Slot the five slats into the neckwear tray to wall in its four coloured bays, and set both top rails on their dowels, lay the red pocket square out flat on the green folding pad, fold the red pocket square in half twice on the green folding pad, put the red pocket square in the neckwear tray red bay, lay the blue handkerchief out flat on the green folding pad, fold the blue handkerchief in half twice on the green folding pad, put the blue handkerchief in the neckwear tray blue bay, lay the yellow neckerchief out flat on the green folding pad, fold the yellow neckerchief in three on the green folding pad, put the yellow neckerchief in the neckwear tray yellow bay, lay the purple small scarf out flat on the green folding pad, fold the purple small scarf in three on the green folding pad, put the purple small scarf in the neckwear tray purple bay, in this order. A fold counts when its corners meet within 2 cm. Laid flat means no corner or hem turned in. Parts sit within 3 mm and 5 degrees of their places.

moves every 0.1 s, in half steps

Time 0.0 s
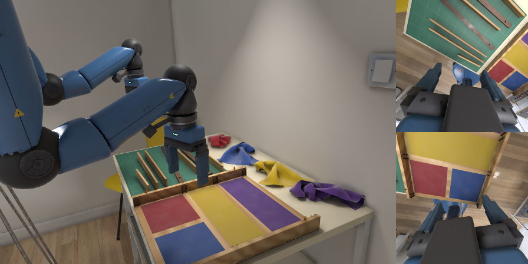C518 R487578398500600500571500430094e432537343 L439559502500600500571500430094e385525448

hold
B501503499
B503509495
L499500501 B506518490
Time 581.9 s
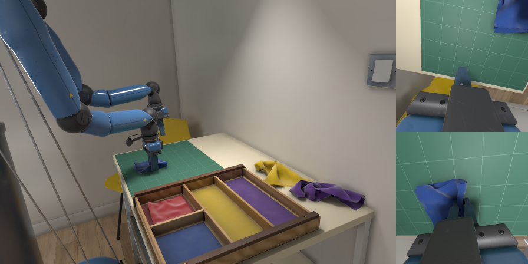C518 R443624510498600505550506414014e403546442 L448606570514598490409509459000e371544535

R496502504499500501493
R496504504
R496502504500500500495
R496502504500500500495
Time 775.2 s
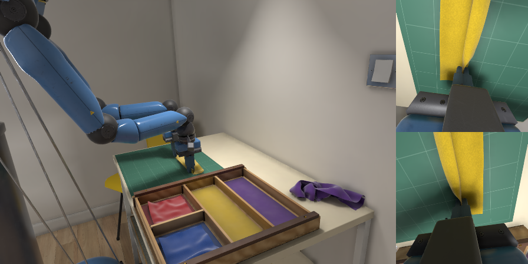C518 R483624500504600502593496537003e421558448 L465624545504600501407504463003e385558528

hold
hold
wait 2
R503500500 L501498501
R503492500500500497500 L501492501
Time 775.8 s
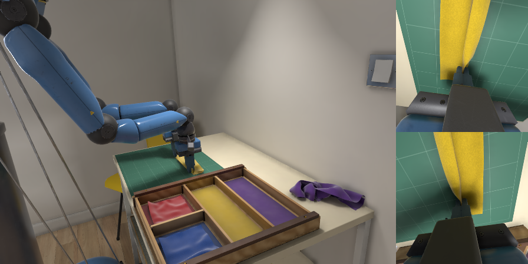C518 R484624500504600502593496537003e421558447 L465624545504600501407504463003e385558528

R506484500 L503484503501498499500
R503478500501500496500 L502476504501498496500
R503472500 L503470503501500496500
R503470500501500496500 L503468503503500497500
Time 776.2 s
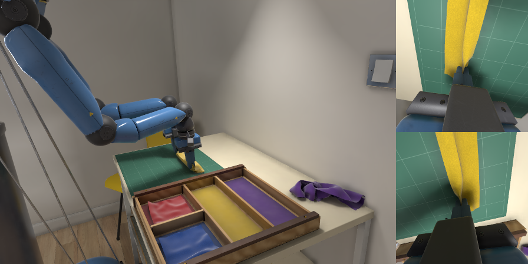C518 R485618500507600503593493537003e420558447 L466618545507600502408507462003e384558528

R507470501501500496500 L506468503504500496500
R506470503501500496500 L506470503503500494500
R506468503501500496500 L504470504501500496500
R504470501501500496500 L503470503503500497500
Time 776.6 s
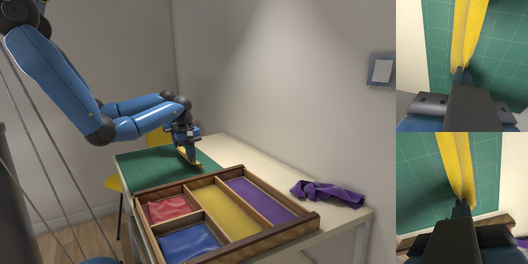C518 R486613500510599504592490537003e419559446 L467613546510599504408511462003e383559527

R503474500501500496500 L503472503503500497500
R503478500501500496500 L501478501
R503484500 L501482501500500497500
R503488500 L501488501
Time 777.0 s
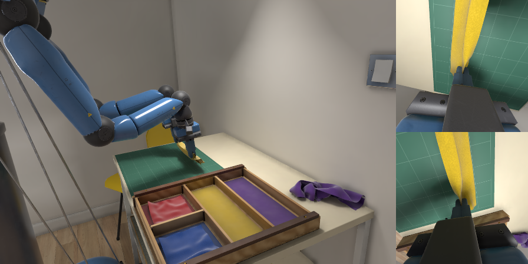C518 R486607500512599505592487537003e419559446 L468607546513599504408513462003e383559527

R503492500501500499500
L500498500
hold
R499500499
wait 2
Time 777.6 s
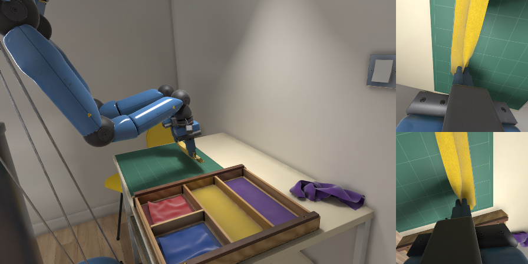C518 R486607501513599506592486537003e419559446 L468607546512599504408513462003e383559527

hold
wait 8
R500492500500500497500 L500492500501500499500
R500484500 L500484500503500497500
R500474500501500496500 L499472499504498496500
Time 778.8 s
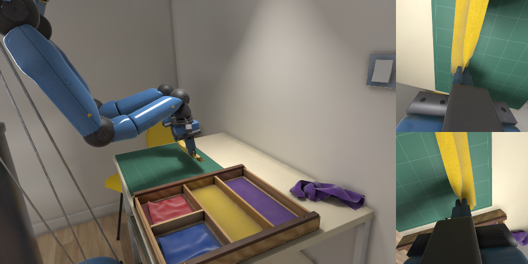C518 R486605501514599506592485537003e418559446 L468605546514599505408515462003e383559527

R500464500502498491500 L499464499504498493500
R500462500502498491500 L497462500505500491500
R500462500502500491500 L497462500505500491500
R499460501502500491500 L500460500504500493500
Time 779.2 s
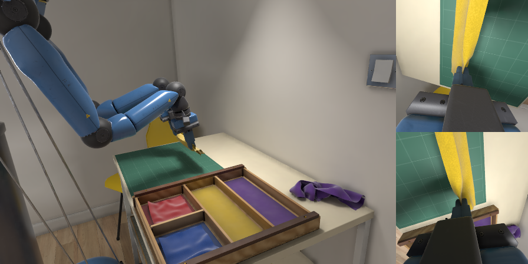C518 R487597501520598508590479537003e417560445 L468597546520598509410522462003e380560526

R499462501503498494500 L501462499504500493500
R501472501501498496500 L501472499503500494500
R501482501501500496500 L500484500
L500492500
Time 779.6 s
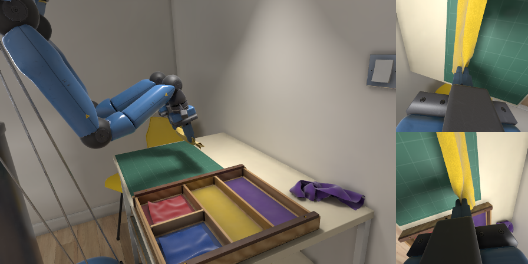C518 R487591501523597509589475538003e416560445 L468591546524597510411526463003e380560526

hold
hold
L499500499501500499500
hold
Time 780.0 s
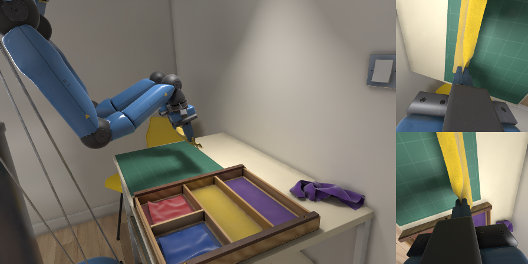C518 R487591501524597510589474538003e416560445 L468590546524597510411526463003e380560526

hold
hold
hold
B500498500
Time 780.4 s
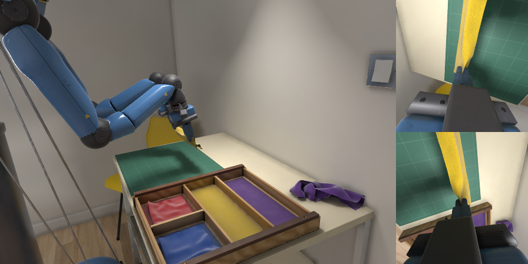C518 R487591501524597510589474538003e416560445 L468590546524596511411526463003e379561526

B500492500
B500484500
B499476500
L503498494 B499469500
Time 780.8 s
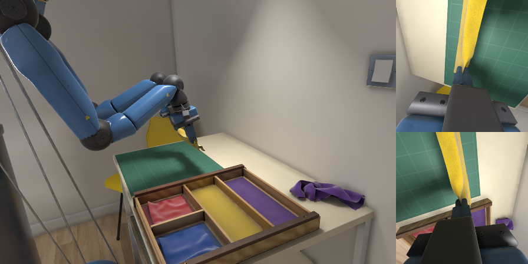C518 R489591494524597509589474538003e419560439 L471591539524596510411526463003e382561520

B499462500
B499456500
B498451500
B498447500
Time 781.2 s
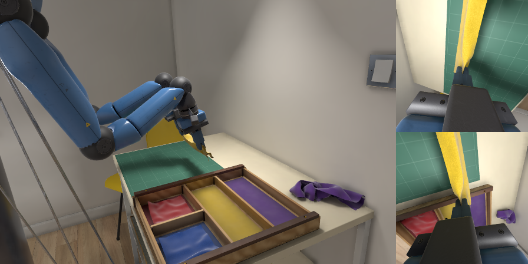C518 R497591475524597509589474538003e426560421 L478590520524596511411526463003e389561502

B498443500
B498441500
B498439499
B499439499
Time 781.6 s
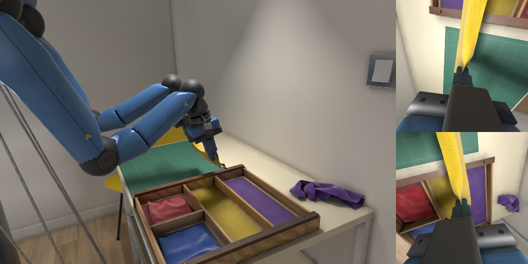C518 R507591450524597510589474537003e436560397 L489590495524596511411527463003e399561478

B499440500
B498442500
B498445500
B499449500
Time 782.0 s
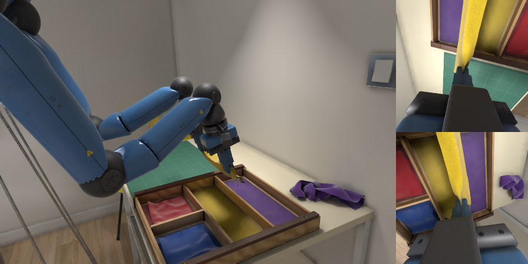C518 R517591427524597510589474537003e446560373 L499590471524596511411526463003e409561454

B499453500
B498458500
B499465500
B499472500
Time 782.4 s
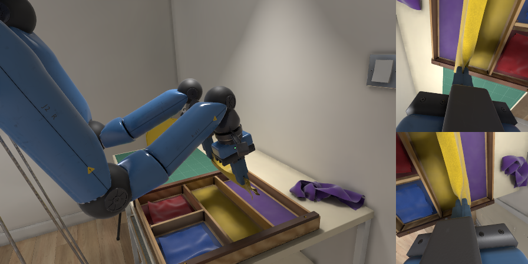C518 R524591410524597510589474537003e453560356 L505590455524596511411526463003e416561437

B499480500
B500488500
B500495500
hold
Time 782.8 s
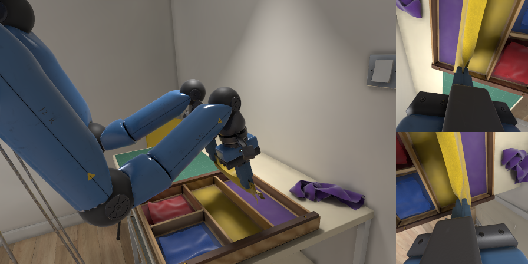C518 R526591406524597510589474537003e455560350 L507590451524596511411526463003e419561431

hold
hold
hold
hold
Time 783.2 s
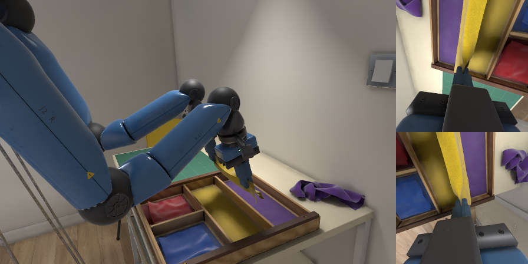C518 R525591406524597510589474537003e455560350 L507590451524596511411526463003e418561431

hold
hold
R499506501 L499506501
R500512500 L500514500499500501500
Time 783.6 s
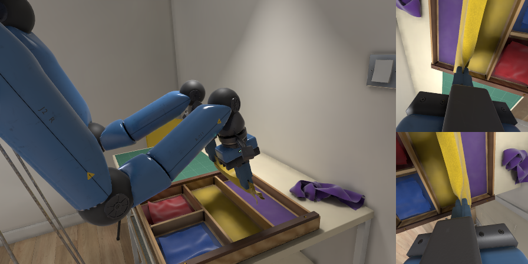C518 R525592407524597509589474537003e455560350 L507591451524597511411526463003e418561431

R500520497501500501500 L501520499
R501526496 L503524497
R501530496 L500530497499500501500
R501530499499500501500 L500530497
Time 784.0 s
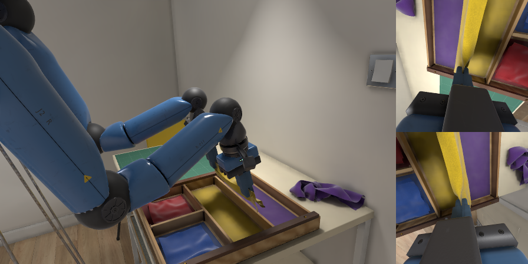C518 R526598406523597510589475537003e454561349 L507597451523597510411525463003e418561431

R501530499 L499530499
R501528499 L500528500500500500500
R500528497 L500526500
R501526496499500501500 L500526497499500501500
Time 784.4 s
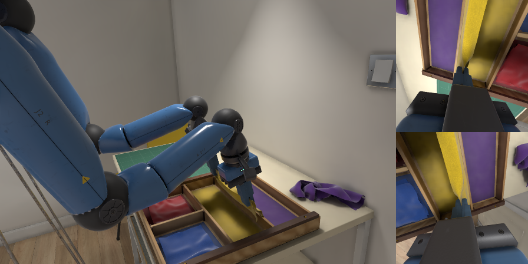C518 R526604406522597509590476538003e454561348 L507604451522597509410524463003e417561431

R501524496 L498526496
R501522499 L500522497
R499522499 L499522499500498503500
R499520499500498503500 L499520499
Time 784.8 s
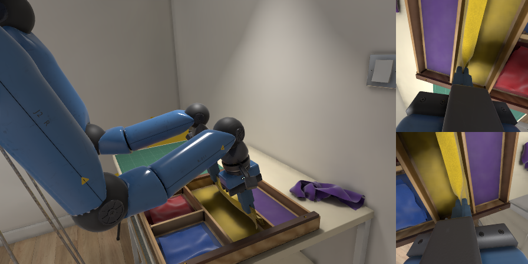C518 R526610405521597509590477538003e453561348 L507609450521597509410522462003e417561431

R497520497 L497520497
R497518497 L496518499
R494516497 L494516497499500501500
R494514497499500501500 L491514498
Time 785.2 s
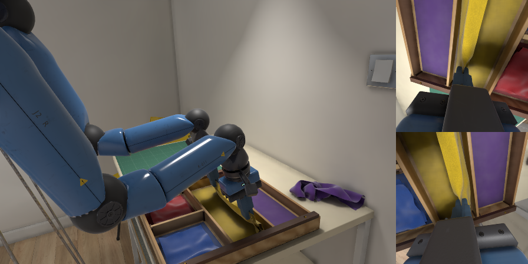C518 R525613405520598509590478538003e453561348 L506613449520598508410521461003e416562431

R493514496 L491514498
R493512496499500501500 L491514498500500503500
R491512498 L493512496
R491512498 L493510496
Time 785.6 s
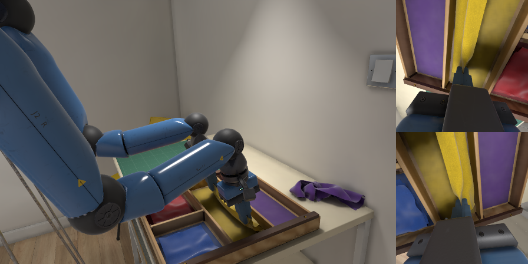C518 R523616404519598508590480539003e452562347 L504616449518598508410520461003e415562430

R491510495499500501500 L490510496
R491510495 L490510496499500501500
R491510498 L490510496
R491510498500498503500 L490510496499498501500
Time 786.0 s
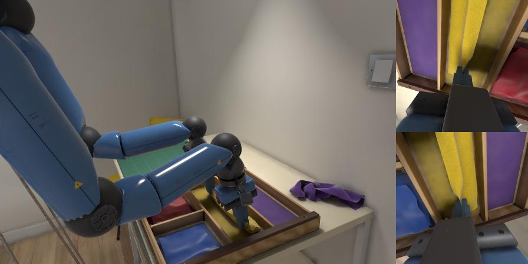C518 R522619403518598508590481539003e451562346 L502619448518598508410519461003e413563430

R491510495 L490510496
R491510495 L490510496500500503500
R491508495 L490508496
R493506496499500501500 L491508498
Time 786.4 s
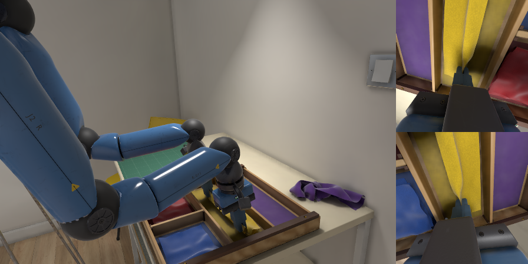C518 R520621402517598508590482540003e450563345 L500620447516598507410518461003e412563430

R494504497 L494506497
R496504499 L496504499
hold
hold
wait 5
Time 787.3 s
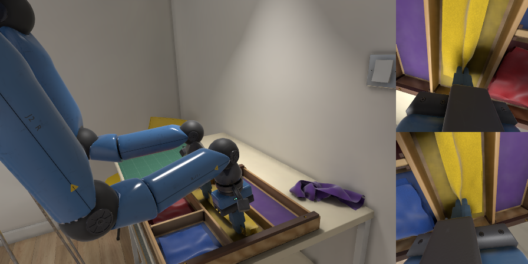C518 R519622402516598508590482540003e450563345 L499621447516598507410518461003e411563430

R499498499499500501527 L499500499497500503527
R496498496497500506500 L494498497496498507500
R491498495495500509500 L491498498496498510500
R487496494494502513500 L490498496495500512500
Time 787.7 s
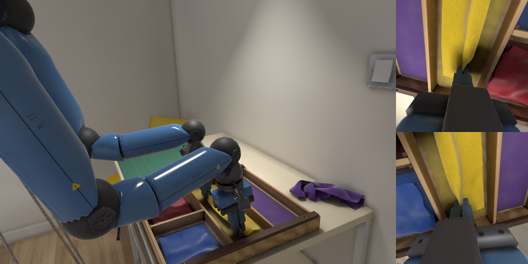C518 R518621402513599506591485540008e451562346 L498621446513599506410514460003e412563430

R488496495495502512500 L493498496493500510500
R494498497497500506500 L494498497496500507500
hold
hold
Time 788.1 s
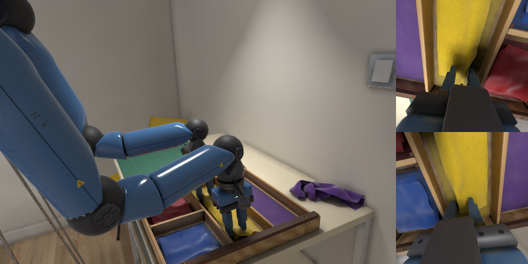C518 R516621401507600503591493540030e452562347 L497621446506600502409507459030e414562431

hold
hold
hold
hold
R500494500499500501500 L500494500
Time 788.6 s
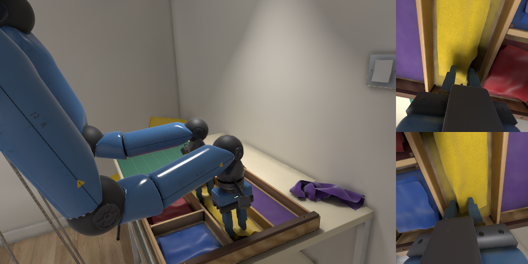C518 R516621401507600503591493540030e452562347 L497621446506600503409507459030e415562431

R500486500 L501486499499500501500
R501478501500500503500 L501478499
R501472501499500504500 L500472500500500503500
R501466501 L501466501
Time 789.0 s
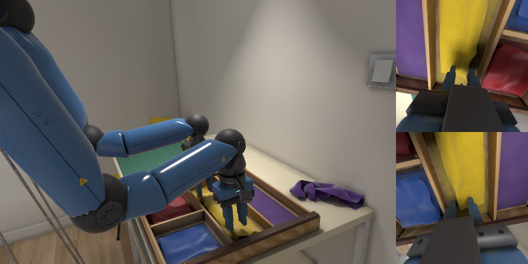C518 R517617401505600503592494540030e453561348 L497618446505600502409506459030e416562431

R504460501499500501500 L504460501499500501500
R509454502 L506456505
R511450502 L508452510
R511454502 L509452508
